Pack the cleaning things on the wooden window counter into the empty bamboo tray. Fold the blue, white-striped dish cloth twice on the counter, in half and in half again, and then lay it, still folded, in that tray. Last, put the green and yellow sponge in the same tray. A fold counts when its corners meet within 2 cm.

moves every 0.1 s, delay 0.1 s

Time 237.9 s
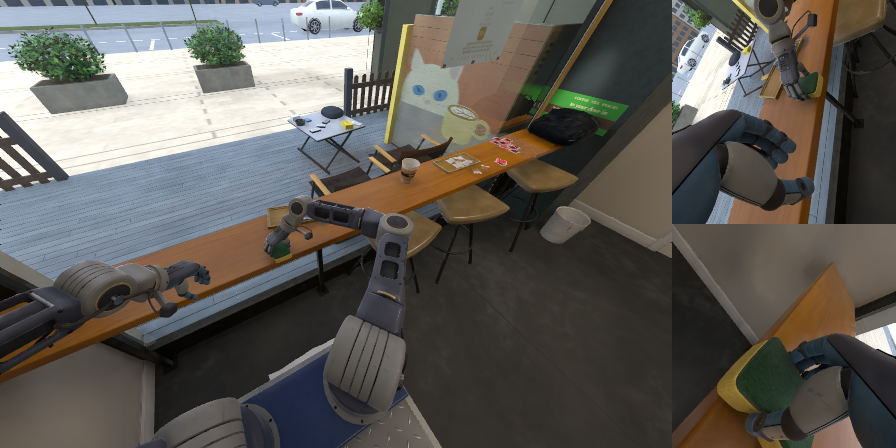C546 R450675384492599507413496452049t513507604i517568605m503568605r489565603e548627361 L419631320500600500477500403028t512481604i518440605m503441605r490440602e391560220 E472546

R499462507e496483503
R498461517500501500500t500504500e490480505
R497473531500505500500e485485506
R495489542500509500500e481494506 Le500499501
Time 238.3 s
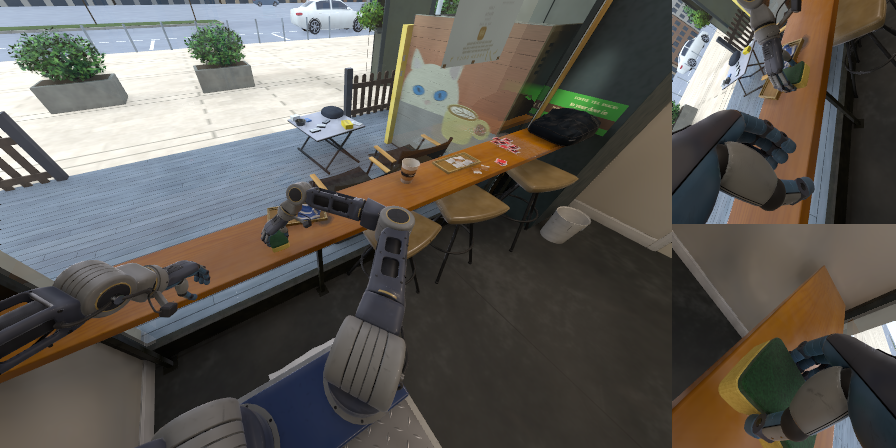C546 R449659389492599507412496453050t513506604i517569605m503568605r489565603e545618363 L419631320500600500477500403028t512481604i518440605m503441605r490440602e391560220 E472546

R495497547500509500500e475500507
R495499549500509500500
R495500549501509500500
R494499549501508500500
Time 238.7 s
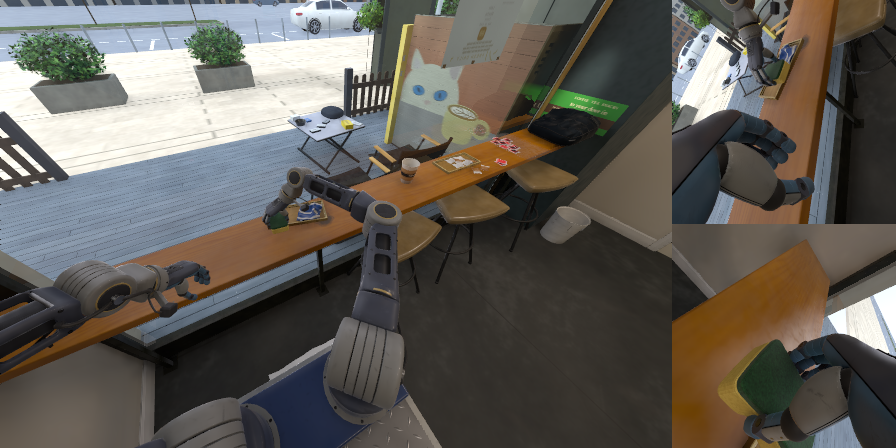C546 R447659410493599507406496466050t513506604i517569605m503568605r489565603e533617366 L419631320500600500477500403028t512481604i518440605m503441605r490440602e391560220 E472546

R494500547501509500500
R495502544501509500500
R497512531
R499521516501502500500
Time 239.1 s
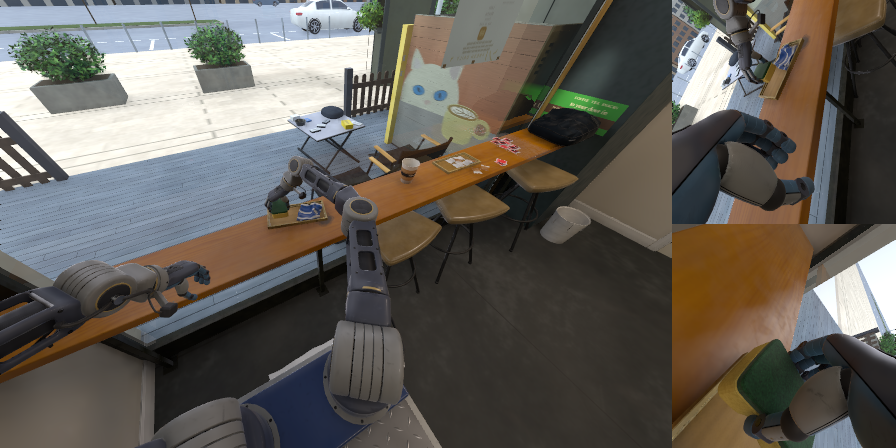C546 R445659428494599508403496476050t513506604i517569605m503568605r489565603e519616367 L419631320500600500477500403028t512481604i518440605m503441605r490440602e391559220 E472546

R500516506
hold
hold
R501499499
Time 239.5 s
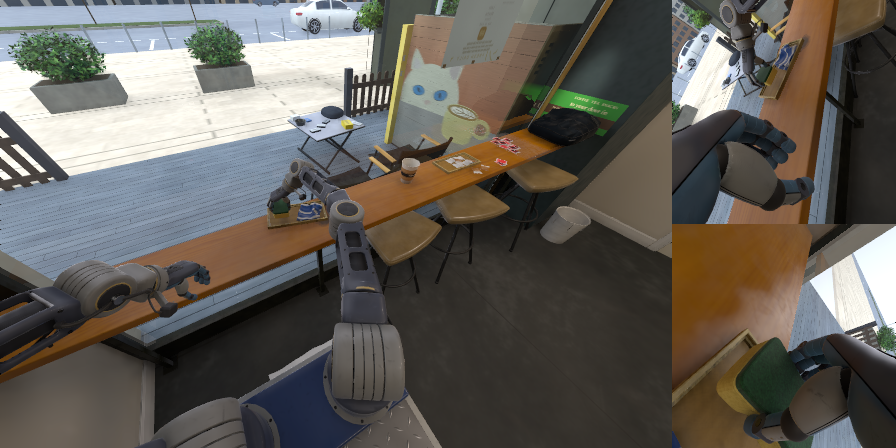C546 R445665433494599509403496478050t513506604i517569605m503568605r489565603e512619367 L419631320500600500477500403028t512481604i518440605m503441605r490440602e391559220 E472546

R501500499
R502506499500498500500
R503513499500496500500
R503515499
